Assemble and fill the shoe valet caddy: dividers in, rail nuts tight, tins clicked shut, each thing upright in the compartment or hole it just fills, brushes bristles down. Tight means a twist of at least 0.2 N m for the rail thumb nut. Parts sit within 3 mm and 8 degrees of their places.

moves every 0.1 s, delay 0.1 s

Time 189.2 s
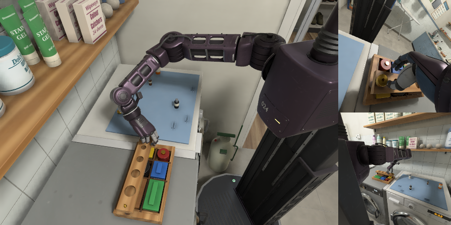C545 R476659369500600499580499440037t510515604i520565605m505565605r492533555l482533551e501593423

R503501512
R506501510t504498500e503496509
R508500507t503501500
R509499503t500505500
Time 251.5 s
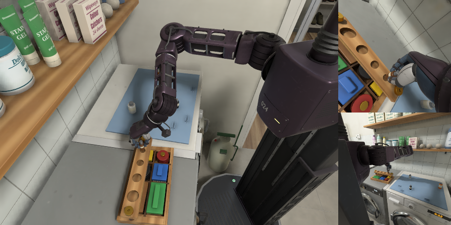C545 R472655359503600500401503485011t513526604i517550605m503550604r492534556l483533550e501586425

hold
hold
hold
R501500501
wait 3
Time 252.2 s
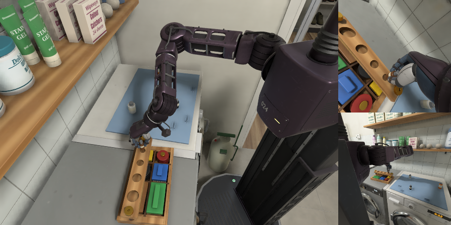C545 R472655359503600500401503485011t513527604i517550605m503550604r492534556l483533550e502586426

R502505498500500501500
R503511498499500502500
R503513498
R502511499
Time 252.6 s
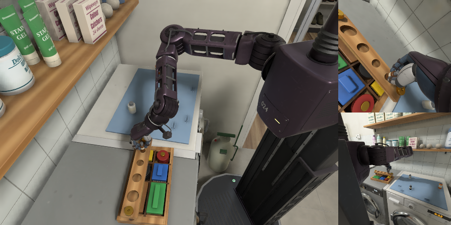C545 R472658359501600500401501485011t513527604i517550605m503550604r492534556l483533550e502588425

R502507500
hold
hold
R501500499t499503501i500500501m501500502
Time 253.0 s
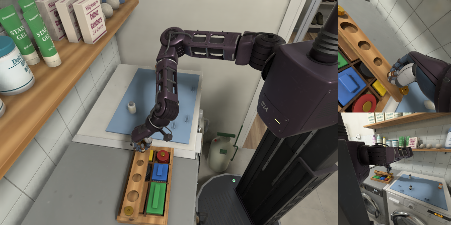C545 R472660359501600499401501485011t513527604i517550605m503550604r492534556l483533550e502590425

Rt499504501
Rt499506501i501498501m502500503
Rt500509500m502498501
Rt500511498i501496500m501497499
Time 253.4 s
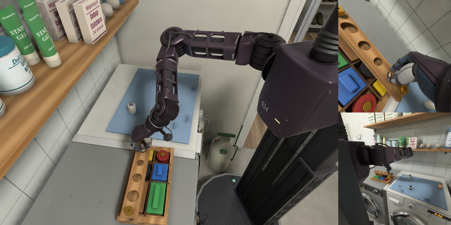C545 R472660359501600499401501485013t512527606i518551606m504552608r492534556l483533550e502590425

Rt500508498i500497499
Rt500502499i499499499m499499499
R500499499t500498500i499501500m499501500
Rt500496500i499504500m499503500
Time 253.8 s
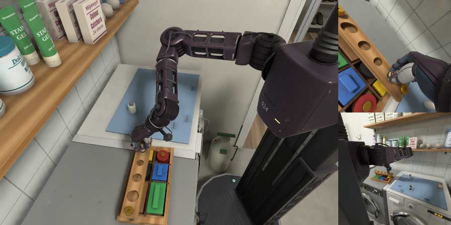C545 R472660359501600499401501485013t512527606i519551606m504553607r492534556l483533550e502590425

R500495499t500494500i499505500m500505500
R500483499t501486498i500515499m500513498
R502471502500499500500i501511499m501511498
R507465514500496500500t501493498i502507499m501507498e509478523
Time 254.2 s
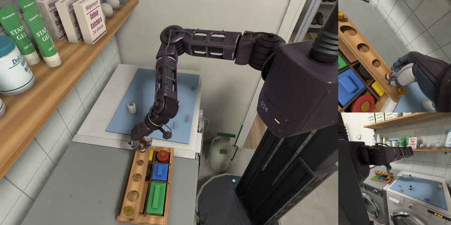C545 R472656359501600499401501485032t512517605i518561606m504562606r492534556l483533550e502588425

R514469528500493500500m501501499
R519485540500491500500
R521502546500489500500t500501500
R522511547500490500500
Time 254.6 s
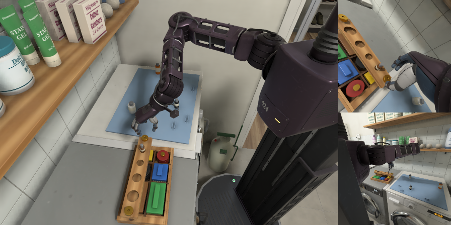C545 R478646371501600499403500475039t513513604i520565605m505565605r492534556l483533550e509582439

R522513547501491500500
R520512547501493500500
R519510549500495500500
R519509550500498500500
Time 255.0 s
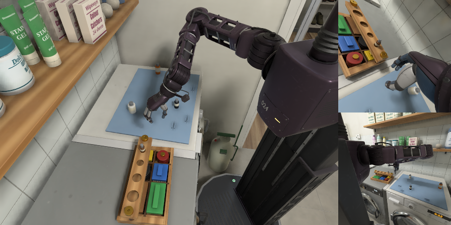C545 R486651392500600500407500463039t513514604i520565605m505565605r492534556l483533550e526585458

R520510550
R521510547501503500500e556506521
R521510546501505500500e556507517
R521510545500508500500e556506513
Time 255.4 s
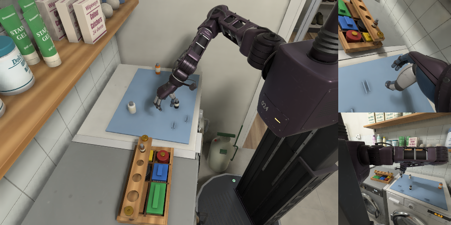C545 R493655410500600500407500464039t513514604i520565605m505565605r492534556l483533550e550586470

R521510546500510500500
R520509546500510500500
R517508542501509500500
R511510531501507500500
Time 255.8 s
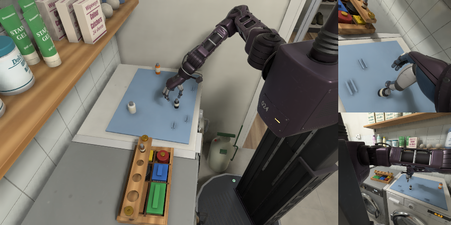C545 R503659432500600500403500477039t513514604i520565605m505565605r492534556l483533550e572588474

R506511518
R503509507500502500500
R501506502
R500503499
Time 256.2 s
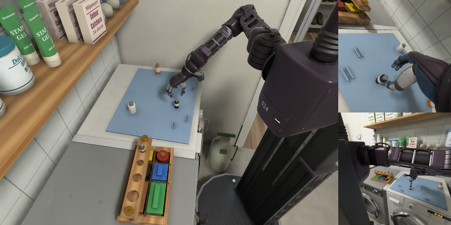C545 R506663439499600500402499482039t513514604i520565605m505565605r492534556l483533550e578587473

hold
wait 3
R499500498
R499501498
hold
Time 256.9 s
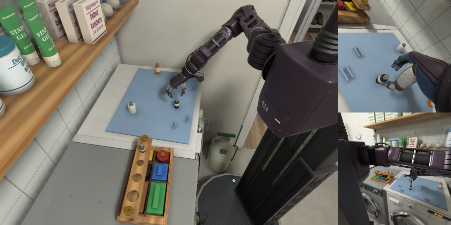C545 R506664439499600500402499482039t513514604i520565605m505565605r492534556l483533550e578588473

hold
hold
R500512498
R500524497500500499500
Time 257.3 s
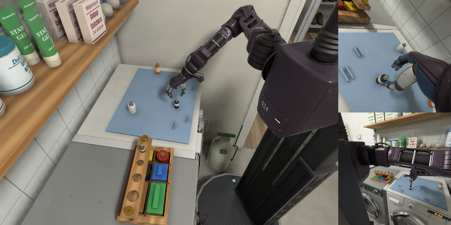C545 R506664439499600500402499482039t513514604i520565605m505565605r492534556l483533550e578588473

R500526498e486507500
R500521499e487503500
R501513499e489499500
R500507498
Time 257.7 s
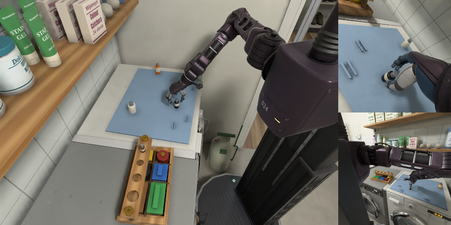C545 R506674438500600500402500482039t513514604i520565605m505565605r492534556l483533550e573591473

hold
hold
hold
Rt501511501i498492501m498491501
hold
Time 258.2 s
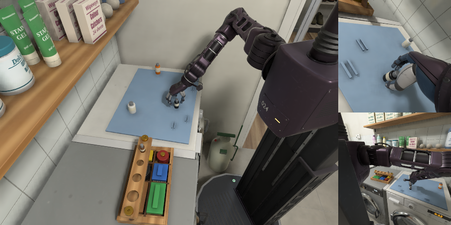C545 R506675438500600500402500482039t513514604i520565605m505565605r492534556l483533550e571591473

Rt501509500i499491500m499491500
R500500499i500494499m500495499
Ri500496499m500496499
R500500499t500503499i499495499m500495499
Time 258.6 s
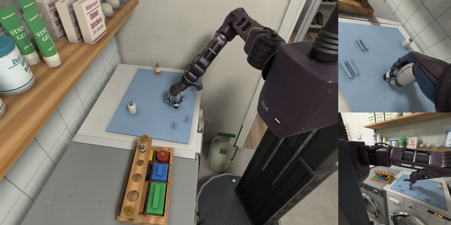C545 R506675438500600500402500482020t514523605i518556606m503556606r492534556l483533550e571591473

Rt500505499i499494499m500494499
Rt500507498i499493498m501494498
Rt500510498i499493498m501494498
Rt500512497m501495498
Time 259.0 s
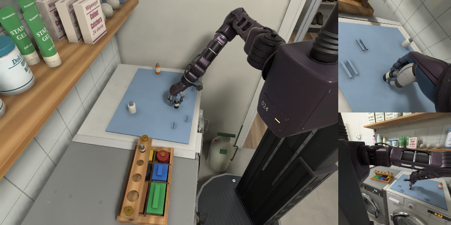C545 R506675438500600500402500482018t514522605i517553606m503553605r492534556l483533550e571591473

Rt500515496m501496498
hold
R499498497
R496490490501498500500e490492500
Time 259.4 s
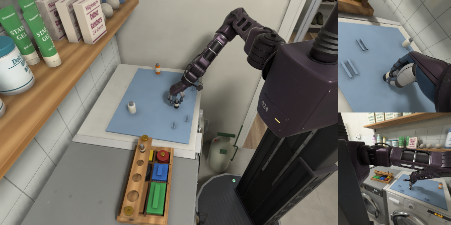C545 R506675438500600500402500482018t514523605i517553605m504553605r492534556l483533550e571591473

R491481479501496500500e482487500
R486478466500494500500e474488499
R483480457500492500500e466494496
R482482451500492500500
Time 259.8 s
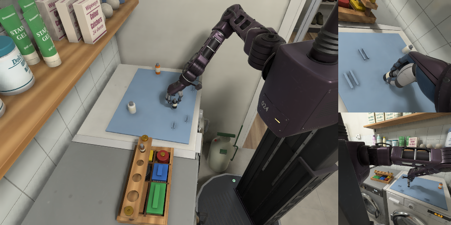C545 R503669431500600501403500477018t514523605i517553605m504553605r492534556l483533550e565587473

R483484448500493500500
R483484448500493500500
R482482449500494500500
R482480451500495500500
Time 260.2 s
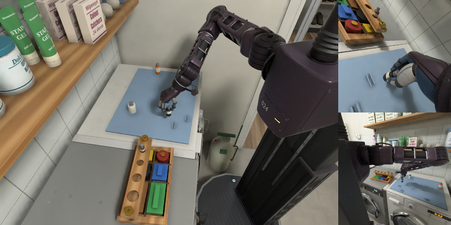C545 R495662411500600501406500467018t514523605i517553605m504553605r492534556l483533550e547587469

R484479452500497500500
R484479451500498500500
R482480449
R481480448500501501500e455491462
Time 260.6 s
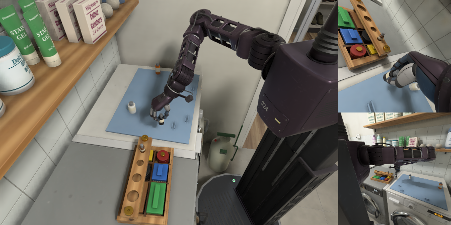C545 R488654391500600501407501462018t514523605i517553605m504553605r492534556l483533550e528587459

R482479449500504501500e458489457
R482479450500506500500
R482480450500508500500e466487449
R482483449500509501500e470486447
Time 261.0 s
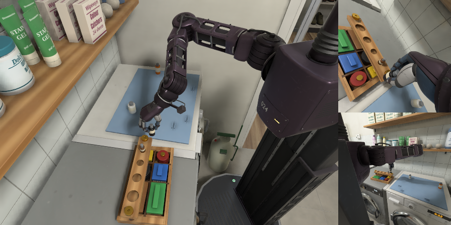C545 R480646370500600501406501467018t514523605i517553605m504554605r492534556l483533550e510584442

R484489449500509501500e474484441
R487508457500508500500e481496450
R490524468500506500500e487509459
R494530483500504500500
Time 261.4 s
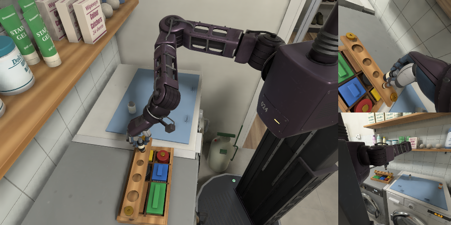C545 R472643350500600501402501479018t514523605i517553605m504554605r492534556l483533550e499578419

R498524494
R501516501
R501508501
R501503500500500501500
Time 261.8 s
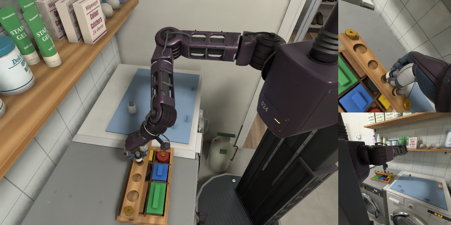C545 R470652345501600501402501482018t514523605i517553605m504554605r492534556l483533550e498584412

hold
hold
hold
hold
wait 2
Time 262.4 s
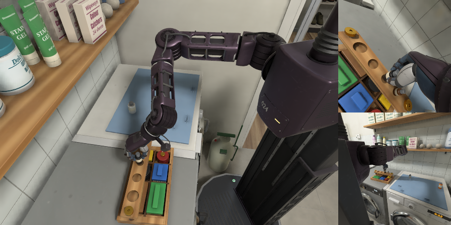C545 R470654346500600501402500482018t514523605i517553605m504554605r492534556l483533550e498585412

R503499500
hold
hold
hold
R502505500
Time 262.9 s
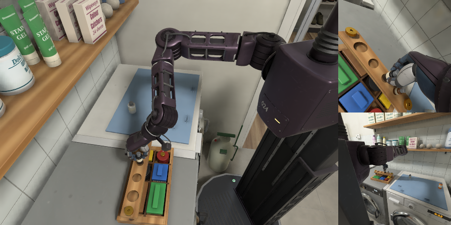C545 R471654346500600501402500482018t514523605i517553605m504554605r492534556l483533550e498585413

R502511501499501501500
R502512501
R502509501
R502505500
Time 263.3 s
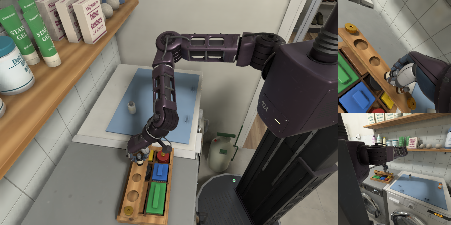C545 R471657346499600500401499483018t514523605i517553605m504554605r492534556l483533550e498588413

hold
Rt498503500i502499500m498500500
Rt498504500m497499500
Rt497506499i502498499
